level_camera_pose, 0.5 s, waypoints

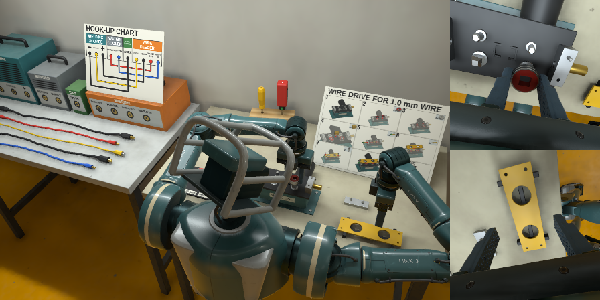R 390 928 790, 0 100 0, -40 0 -91, 77. L 155 929 961, 0 100 0, 91 0 -41, 36. Base. Camera 1045, -5 63 77, 100 8 0
R598732448500600500460500409077 L539732490500600500591500459036 B500500500

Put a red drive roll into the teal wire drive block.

R598732447 L539735490500600500591500459026
